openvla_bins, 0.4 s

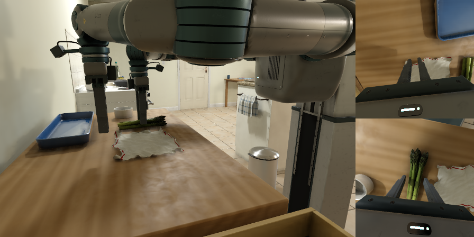R -142 1 837, 2 97 25, 32 23 -92, 62. L -199 22 564, 3 97 25, -29 -23 93, 21. Base. Camera 235, -2 -97 -24

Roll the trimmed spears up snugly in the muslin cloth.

129 132 129 128 128 128 124 128 128 128 128 128 128 42 128 128 128
